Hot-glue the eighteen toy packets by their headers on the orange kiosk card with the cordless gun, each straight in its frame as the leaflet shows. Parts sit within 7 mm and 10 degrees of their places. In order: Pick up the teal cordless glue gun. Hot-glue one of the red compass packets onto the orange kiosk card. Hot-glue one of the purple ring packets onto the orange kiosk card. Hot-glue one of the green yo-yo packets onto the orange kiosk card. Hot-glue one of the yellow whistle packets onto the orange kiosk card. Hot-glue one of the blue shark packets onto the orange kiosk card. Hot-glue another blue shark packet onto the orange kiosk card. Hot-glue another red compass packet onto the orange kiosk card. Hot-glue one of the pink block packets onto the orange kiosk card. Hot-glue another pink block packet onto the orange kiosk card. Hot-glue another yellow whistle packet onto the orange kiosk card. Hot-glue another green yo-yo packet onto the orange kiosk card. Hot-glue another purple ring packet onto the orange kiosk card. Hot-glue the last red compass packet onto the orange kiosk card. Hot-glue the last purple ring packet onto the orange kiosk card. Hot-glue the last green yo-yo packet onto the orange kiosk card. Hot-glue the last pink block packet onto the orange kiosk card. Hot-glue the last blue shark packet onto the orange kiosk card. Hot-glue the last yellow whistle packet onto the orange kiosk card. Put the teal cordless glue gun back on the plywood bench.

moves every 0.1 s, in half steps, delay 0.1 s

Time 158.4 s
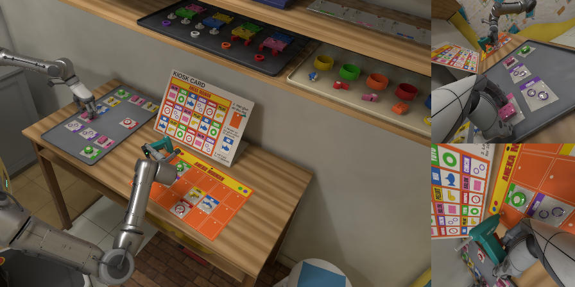C542 R455743501439497579533590528029t513520637i526570637m508560627r487561625e444742372 L367758571500600500412500547044t513480634i526420636m507420636r489457571e263688568

L498442496t501484497i499506499m499506498
L498440496t501485497r500500497
L498450496t501485497i500508498m500507498r500500497
L499470498t501486497r500500497
Lt501486497r500500497
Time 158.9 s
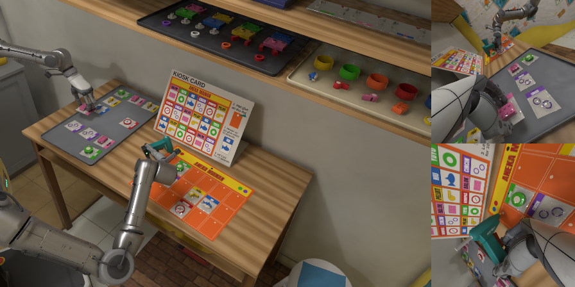C542 R455743501439497579533590529029t513520637i526570637m508560627r487561625e444742372 L367746571500600500412500547041t514478634i525420636m507420635r489457567e262679567

Lt501486498i499508499r500499497
Lt501486497r500499497
Rt505528495i500508501 Lt501486497r500499497
Rt508540490i501518502 L498496496t501485498r500499498
Rt508543489i500520502 Lt501486498r500499498
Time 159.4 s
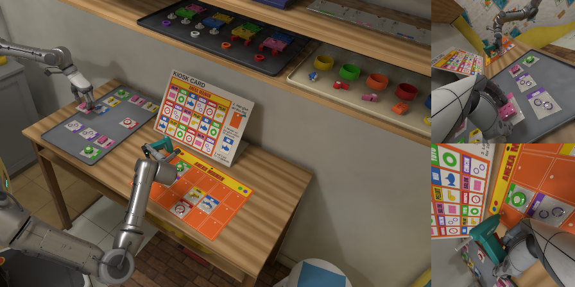C542 R455743501439497579533590528030t513520637i526571637m508560627r487561625e444742372 L367745571500600500412500547041t514478634i526421635m507420635r489456562e262679567

Ri499520499 Lt501486498r500498499
Rt508543488i498520497 Lt501485497
Rt508544487i501520496 Lt501485497
Rt508544486i502508499 Lt501485497
Ri502502500 Lt501485497
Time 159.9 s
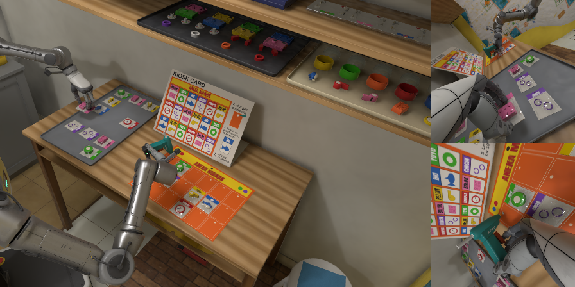C542 R455743501439497579533590528045t514523637i526605637m508563628r486563626e444742372 L367744571500600500412500547041t514478634i526421635m507420635r489453561e262679567

Rt509544485i501501500m497485492 Lt501485498
Lt501485498
Lt501485497
Lt501485497m499507499
Rt505525495 Lt501485497
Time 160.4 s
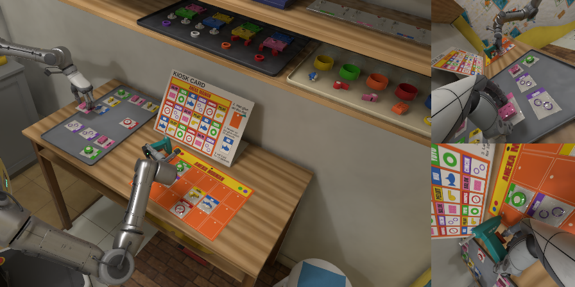C542 R455743501439497579533590529045t514525637i528610636m505563628r486564626e444742372 L367744571500600500412500547041t514478634i526421635m507420635r489453561e262679567

R499496498t506534491 L500498496t501486497
R499478498t508540489 L516496487500494500500t501486497
R499456494t508540489 L537494475500484500500t501485497
R512448474t508540489 L562494458500474500500t501485497
R524454450t508540489 L578496445502468499500t501485497
